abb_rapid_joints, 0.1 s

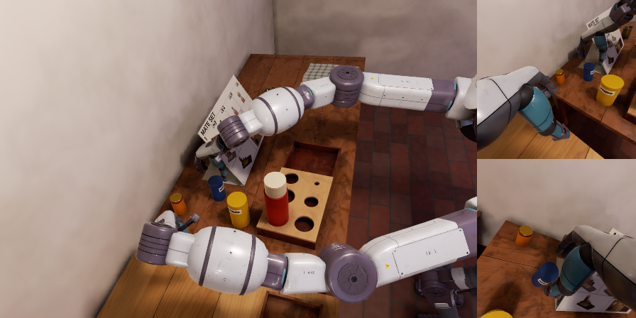R joints 132 1 -94 52 63 -76 69, 999 126 141, -1 0 -100, 97 -25 -1, 82, tips 21 7 153, 30 109 155, 5 109 155. L joints 117 36 -40 36 86 -91 -31, 957 428 183, -20 -28 -94, -82 57 0, 90, tips 22 -3 154, 30 -113 155, 6 -113 155. Torso joints 279. Base. Camera 525 887 1027, 31 -66 -69, -94 -31 -13
T_ROB_R: MoveAbsJ [132.5,1.0,-94.3,51.9,63.5,-76.0,69.5], vmax, fine, tool0;
T_ROB_R: g_MoveTo 82.2;
T_ROB_R: Set_thumb [21.2,6.7,153.3];
T_ROB_R: Set_index [29.7,109.3,154.6];
T_ROB_R: Set_middle [5.4,109.5,154.8];
T_ROB_L: MoveAbsJ [117.3,35.8,-39.9,36.3,85.6,-90.5,-31.2], vmax, fine, tool0;
T_ROB_L: g_MoveTo 90.1;
T_ROB_L: Set_thumb [21.6,-2.9,153.9];
T_ROB_L: Set_index [29.9,-113.4,155.1];
T_ROB_L: Set_middle [5.8,-113.4,154.6];
Set_torso [278.7];
Set_base [0.0,0.0,0.0];

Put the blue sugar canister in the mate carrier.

T_ROB_R: MoveAbsJ [132.5,1.2,-94.4,52.3,63.2,-75.9,69.8], vmax, fine, tool0;
T_ROB_R: g_MoveTo 82.4;
T_ROB_R: Set_thumb [20.9,6.5,153.3];
T_ROB_R: Set_index [29.7,109.4,154.6];
T_ROB_R: Set_middle [5.5,109.3,154.8];
T_ROB_L: MoveAbsJ [117.2,35.8,-39.9,36.3,85.5,-90.5,-31.2], vmax, fine, tool0;
T_ROB_L: Set_thumb [21.7,-2.8,153.9];
T_ROB_L: Set_index [29.9,-113.3,155.2];
T_ROB_L: Set_middle [5.8,-114.2,154.6];
